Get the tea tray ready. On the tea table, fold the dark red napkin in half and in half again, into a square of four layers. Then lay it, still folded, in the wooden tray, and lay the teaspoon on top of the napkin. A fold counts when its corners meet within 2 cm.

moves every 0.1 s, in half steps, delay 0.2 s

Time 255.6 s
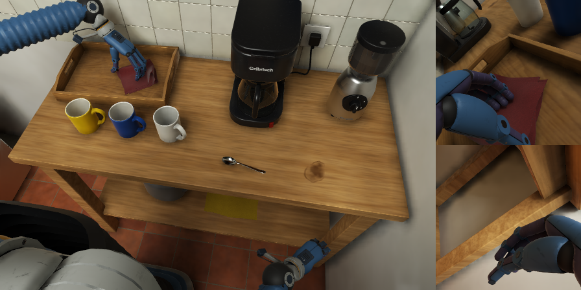C556 R570763316540591514571460558015t515527644i523556642m506556642r489557638e479697187 L408697465491599487406496533086t515510641i523408642m506409642r490407637e306628399

L498464496500494502500
L500454492502486504500
L502452486504474506500
L504454484504468508500
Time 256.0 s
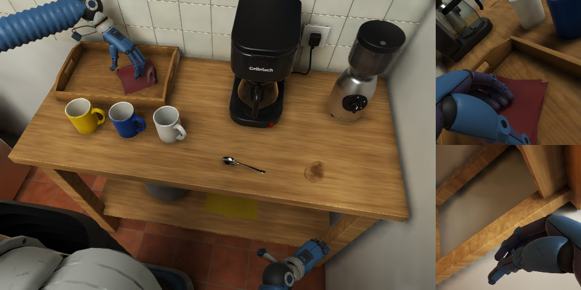C556 R570763316540591514571460558015t515527644i523556642m506556642r489557638e479697187 L408693465490599487405495531087t515510641i523408642m506408643r490407637e305627399

L500462484502468508500e470472498
L502470488502474506500e480476500
L500480492502482502500e484486498
L502488494500490500500
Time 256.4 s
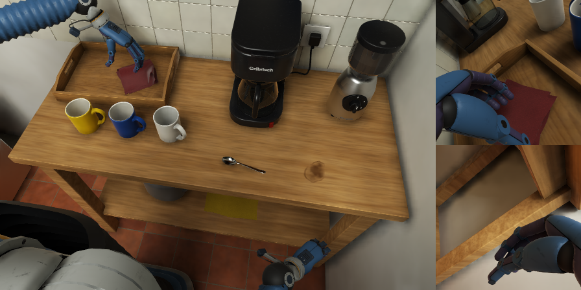C556 R570763316540591514571460558015t515527644i523556642m506556642r489557638e479697187 L409685462487598487401489511087t515510641i523408642m506407643r490407637e299621399

hold
L498496498500500500500
hold
hold
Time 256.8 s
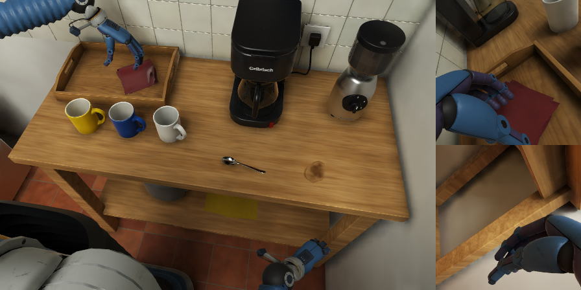C556 R570763316540591514571460558015t515527644i523556642m506556642r489557638e479697187 L409683461487598486401487502087t515510641i523408642m506407643r490407637e296619398

L506500496500498500500
L514504496500494500500
L524508496500490500500
L530510496502486498500
L530514496502486498500
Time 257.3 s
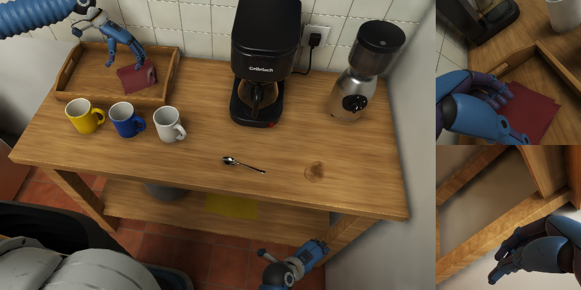C556 R570763316540591514571460558015t515527644i523556642m506556642r489557638e479697187 L411683461487598486401487499087t515510641i523408642m506407643r490407637e297620398

L524516496500484500500
L516516498500484500500
L514516500500484498500
L512514498500484498500
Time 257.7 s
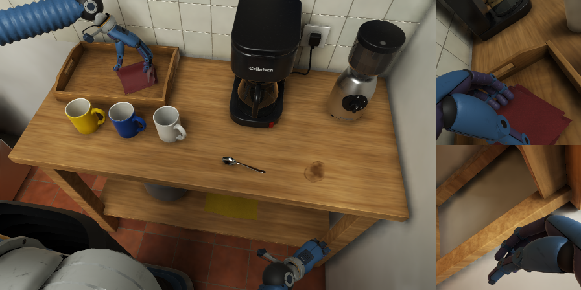C556 R570763316540591514571460558015t515527644i523556642m506556642r489557638e479697187 L417687460489598484401487489087t515510641i523408642m506407643r490407637e300621399

L512514498502484500500e506500502
L512512498502486500500
L510512496500488500500
L508512496500488500500
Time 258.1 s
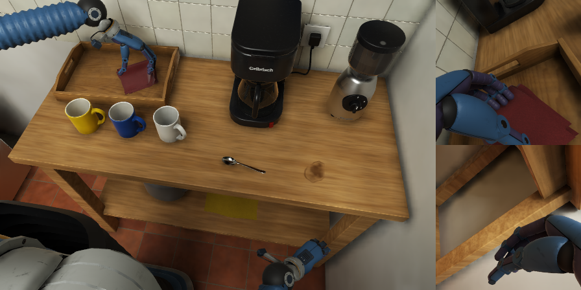C556 R570763316540591514571460558015t515527644i523556642m506556642r489557638e479697187 L420691460491598484403488477087t515510641i523408642m506407643r490407637e300622399

L506510496500490500500
L504506496502494500500
L502502496500496500500
hold
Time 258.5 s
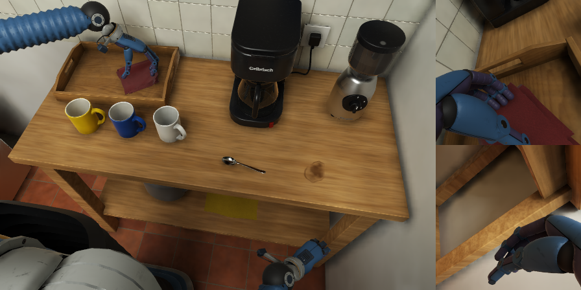C556 R570763316540591514571460558015t515527644i523556642m506556642r489557638e479697187 L422694460493598483405488470087t515510641i523408642m506407643r490407637e301623399

hold
L500498498
L502500498
L504500498
L504500496
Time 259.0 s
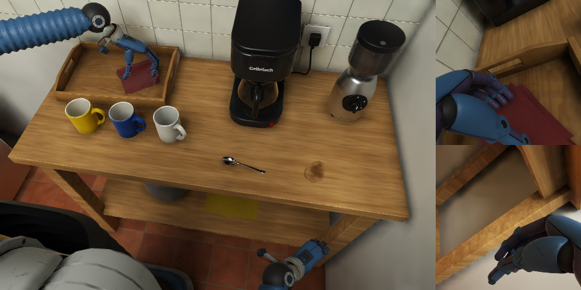C556 R570763316540591514571460558015t515527644i523556642m506556642r489557638e479697187 L422694460493598483406488469087t515510641i523408642m506407643r490407637e301623399

L506498496
L506498496
hold
L500496498
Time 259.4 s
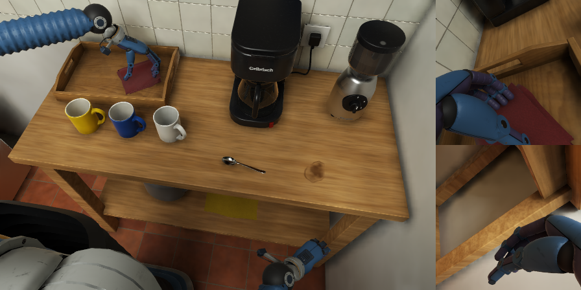C556 R570763316540591514571460558015t515527644i523556642m506556642r489557638e479697187 L423695459493598483406488469087t515510641i523408642m506407643r490407637e302624399

L500496498
hold
hold
hold
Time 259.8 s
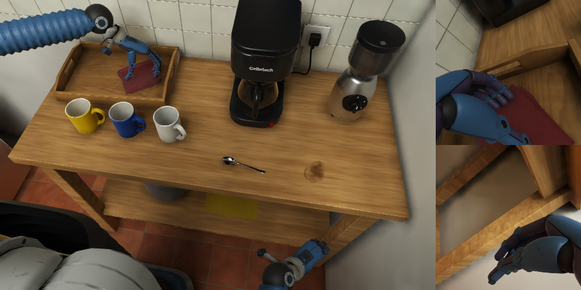C556 R570763316540591514571460558015t515527644i523556642m506556642r489557638e479697187 L424695459493598483406488469087t515510641i523408642m506407643r490407637e303624399

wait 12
L498498498
L498500498
L498502498
L498502498
L498502498
L498502498m500501500
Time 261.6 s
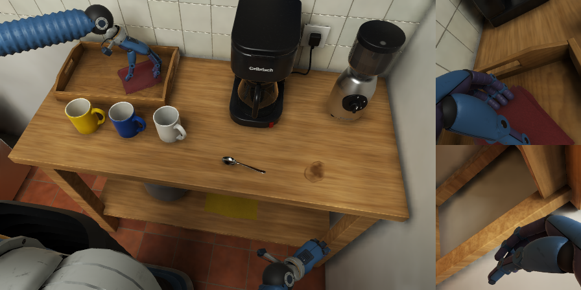C556 R570763316540591514571460558015t515527644i523556642m506556642r489557638e479697187 L424695459493598483406488469087t515510641i523408642m506407643r490407637e303624399

L498502498
hold
hold
L498494498500500500500
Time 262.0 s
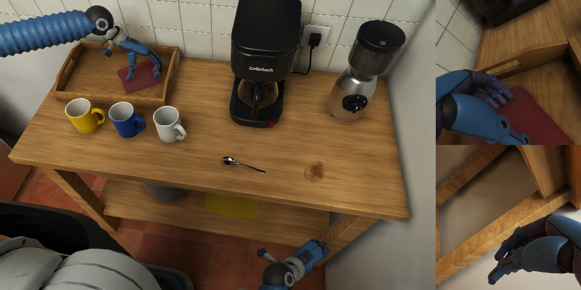C556 R570763316540591514571460558015t515527644i523556642m506556642r489557638e479697187 L424696459493598483406488469086t515510641i523408642m506408642r490407637e303625399

L498488498
L498478498500498500500
L496468496502496500500
L492458492504490496500
L488454488508484492500
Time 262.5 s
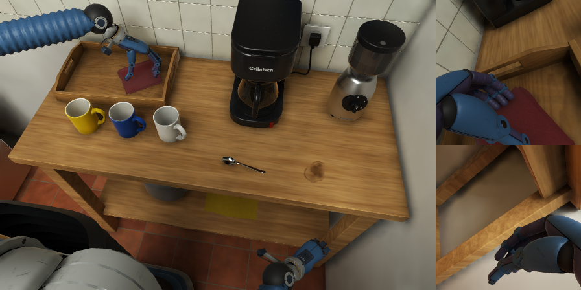C556 R570763316540591514571460558015t515527644i523556642m506556642r489557638e479697187 L424694459494598483406488468086t515510641i523408642m506408642r490407637e302624399

L482456486510478490500
L480460486510476488500
L480464484510476488500e452488484
L484468484510478490500e456490484
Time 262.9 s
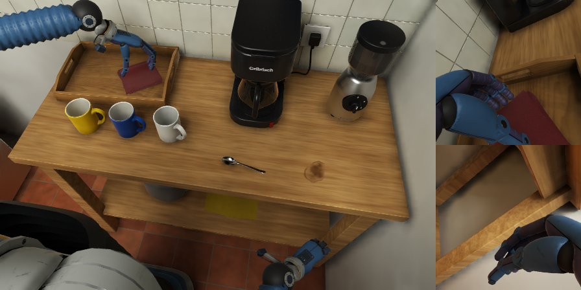C556 R570763316540591514571460558015t515527644i523556642m506556642r489557638e478697187 L422685457501599489410495456086t515510641i523408642m506408642r490407637e295621397

L488476488508484492500e470494488
L492484492504490494500
hold
hold
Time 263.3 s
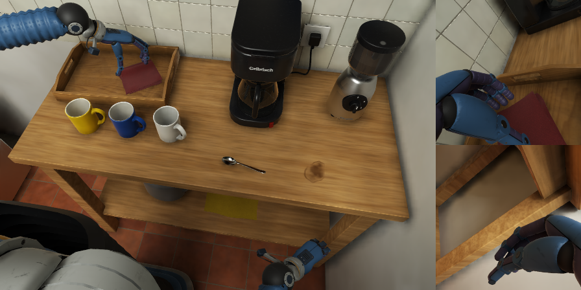C556 R570763316540591514571460558015t515527644i523556642m506556642r489557638e479697187 L420680455509600495417505444086t515510641i523408642m506408642r490407637e285619394

hold
hold
L506484486502496502500t500498500i500502500m500502500r500502500
L514470472502492504500t500495501i500505500m500505500r500505500
L527450450504490508500t500492501i500508500m500508500r500508500
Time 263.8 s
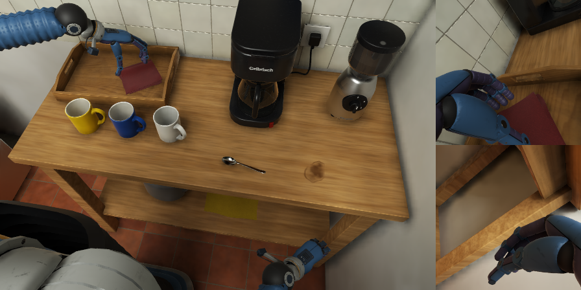C556 R570763316540591514571460558015t515527644i523556642m506556642r489557638e479697187 L419680455509599496418505443086t515510641i523408642m506408642r490407637e284619393

L537436434504486510500t500490502i500510500m500510500r500510500
L547436422504484512500t500490502i500510500m500511500r500511500
L553446417502484510500t500490502i500511500m500511500r500511500
L561460415500484508500t500490501i500511500m500511500r500510500e556484527
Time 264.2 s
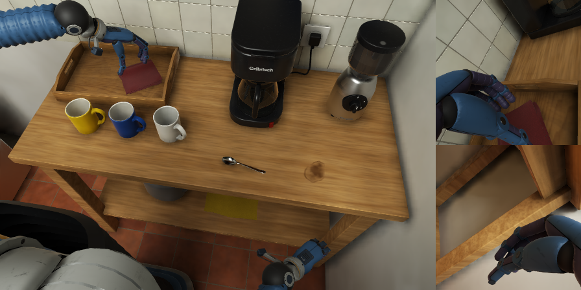C556 R570763316540591514571460558015t515527644i523556642m506556642r489557638e478697187 L424671446505600498422503437070t515501643i523417642m506417643r490416638e286616395

L565474415500484506500t500490501i500511500m500510500r500510500e564492527
L567486415498484504500t500490500i500510500r500510500e572502525
L569492415498486504500t500490500i500505500m500506500r500505500e576510523
L569494415498486502500t500501500m500502500r500505500e582512521
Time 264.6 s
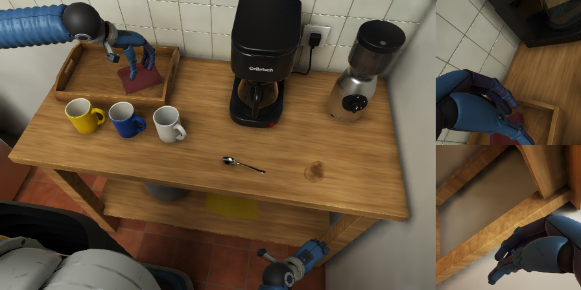C556 R570763316540591514571460558015t515527644i523556642m506556642r489557638e478697187 L436663429499600500430499428042t515489645i523431642m506431643r490430638e297612400

L569496415498486502500t500496500i500505499m500505499e586514519
L571500417498486502500t500499500i500502500m500502500r500501500e594514517
L575504421498486502500m500501499r500501500e598512515
L579510427498488502500t500492500i499504499m500502499
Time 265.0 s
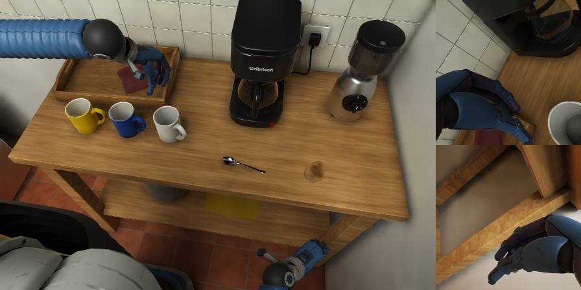C556 R570763316540591514571460558015t515527644i523556642m506556642r489557638e478697187 L450662411498600498439497421031t515483645i523437642m506437642r490437638e313615404

L581514431498488502500t500501500i500500499m500501500
L583522437500488500500t500495500i500502499m500502500
L585526441500488500500t500502500i501497501m500499501e610526493
L587528443500488500500i500498501e612522489
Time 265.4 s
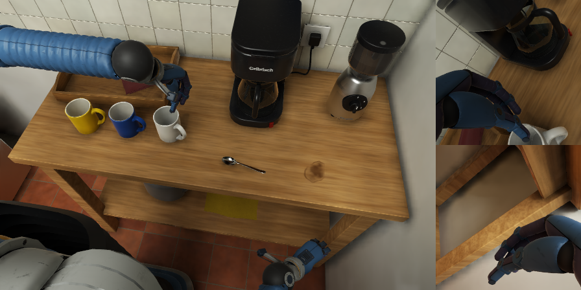C556 R570763316540591514571460558015t515527644i523556642m506556642r489557638e478697187 L467664396497600496447495416021t515477645i522441641m506440641r490438638e335618406

L587526445500488500500e610524483
L587530445502488498500e610528475
L585534447502488498500e606528471
L583542449502488498500e602532465
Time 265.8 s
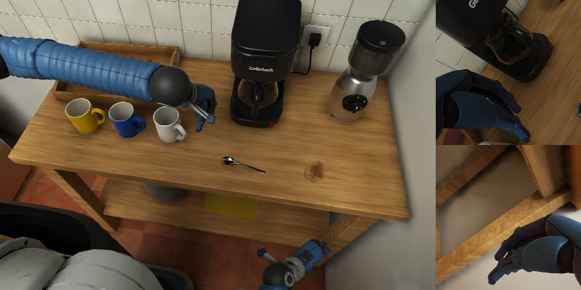C556 R570763316540591514571460558015t515527644i523556642m506556642r489557638e478697187 L485671384497600495454494411024t515478645i523439642m506439642r490438638e357623403

L576552455500490500500e596536461
L566558461500492500500e580536461
L556558471500492498500e564534465
L538546478
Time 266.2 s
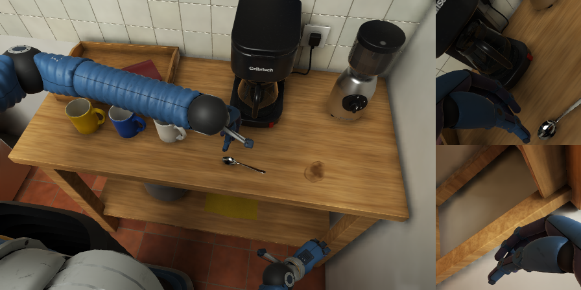C556 R570763316540591514571460558015t515527644i523556642m506556642r489557638e478697187 L503680373497600495462495408025t515478645i523439642m506439642r490438638e378630396

L520530488502498498500
L508512494
hold
hold
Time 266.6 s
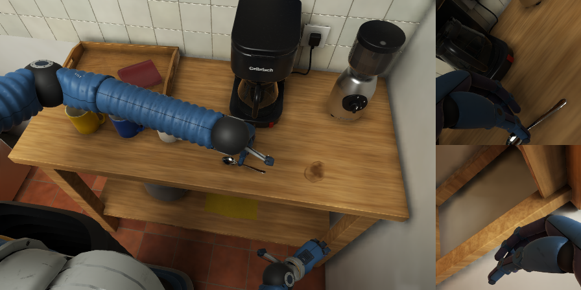C556 R570763316540591514571460558015t515527644i523556642m506556642r489557638e478697187 L512691369498600495465495406025t515478645i523439642m506439642r490438638e387635391

hold
hold
hold
L496496498
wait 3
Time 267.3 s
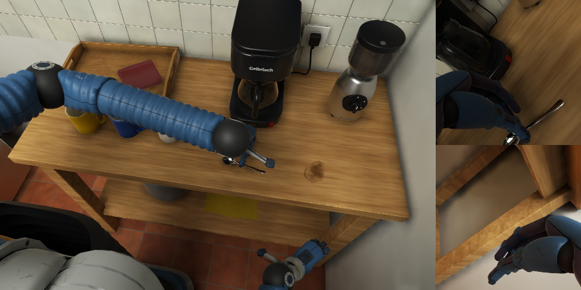C556 R570763316540591514571460558015t515527644i523556642m506556642r489557638e478697187 L512691369498600496465495406025t515478645i523439642m506439642r490438638e387636390

L496504498e502514492
L496514498e500532486
L496526498498500500500e496550478
L496532498e496546480
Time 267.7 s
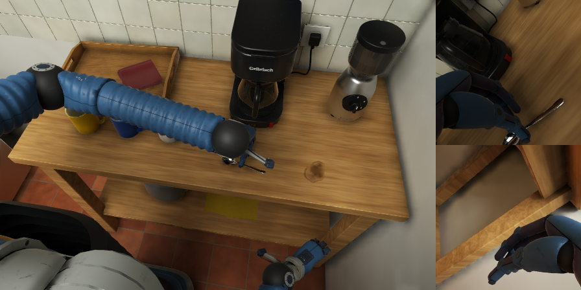C556 R570763316540591514571460558015t515527644i523556642m506556642r489557638e478697187 L512692369498600496465495406025t515478645i523439642m506439642r490438638e387637390

L498526498
L498520498
L498510498
L498504498
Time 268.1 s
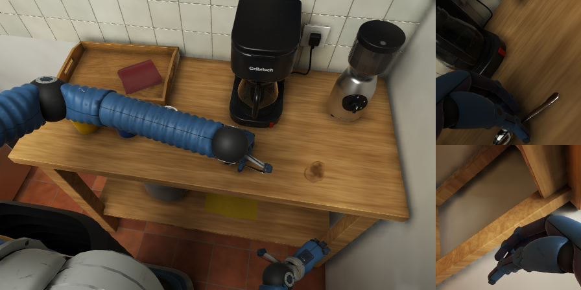C556 R570763316540591514571460558015t515527644i523556642m506556642r489557638e478697187 L512699369498600495465494406025t515478645i523439642m506439642r490438638e386645387

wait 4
L496498498
hold
hold
hold
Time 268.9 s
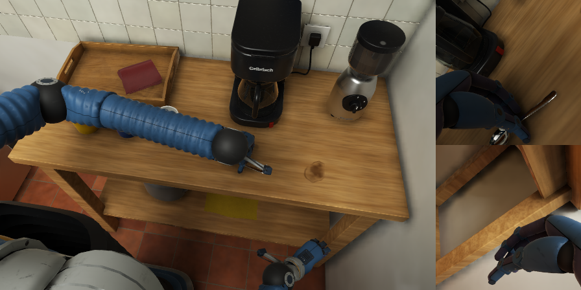C556 R570763316540591514571460558015t515527644i523556642m506556642r489557638e478697187 L512700368498600495465494406025t515478645i523439642m506439642r490438638e386646386

L498500498t500497500i500503500m500504500r500504500
Lt500496500i500505500m500505500r500505500
L498498498m500505500r500505500
Lt500496500i500504501m500505500r500505500
Lt500496499i500504500m500505499r500505500
L498500498i500505500m500506500r500505500
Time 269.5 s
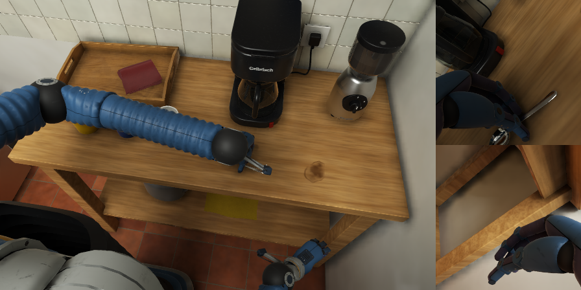C556 R570763316540591514571460558015t515527644i523556642m506556642r489557638e478697187 L512700368498600495465495406018t515476645i523443642m506444642r490443638e385646386

Lt500496500i500506500m500505500r500505500
Lt500495499m500505500r500505500
Lt500498500i500500499m500500499r500505500
L498498498t500494500i499501499m500500499r500501499
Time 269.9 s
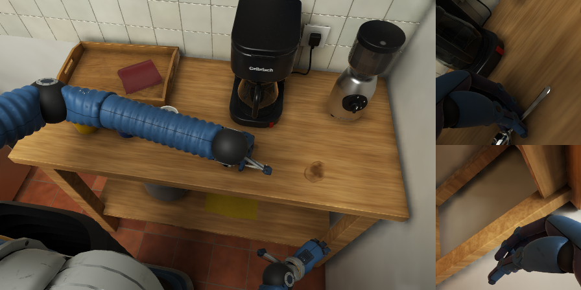C556 R570763316540591514571460558015t515527644i523556642m506556642r489557638e478697187 L512700368498600495465495406007t515471644i523448642m506450642r490449638e386646386

Li499502499r500502499
hold
Lr500501499
Li500503499r500501499
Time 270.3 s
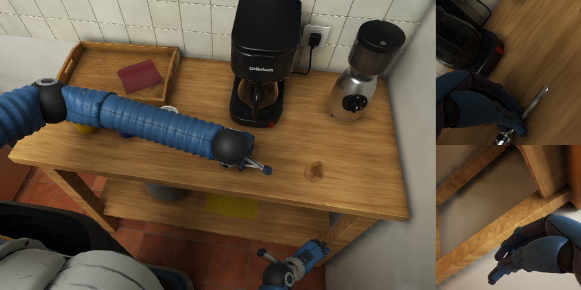C556 R570763316540591514571460558015t515527644i523556642m506556642r489557638e478697187 L512700368498600495465494406005t515470644i523448642m506452641r490451638e386646386

hold
L498496498
L498492498
L498488498
L498480500
L498472498
L498470498
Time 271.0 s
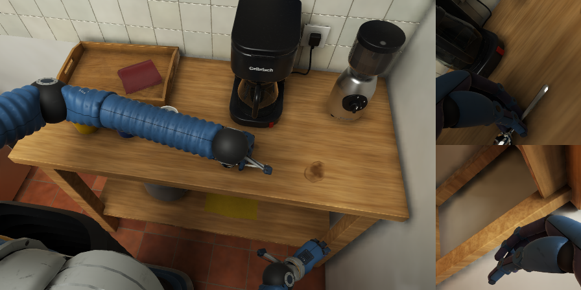C556 R570763316540591514571460558015t515527644i523556642m506556642r489557638e478697187 L512699368498600495465494406005t515470644i523448642m506452641r490451638e386645387

L498472498500500498500
L496478500
L496484500
hold
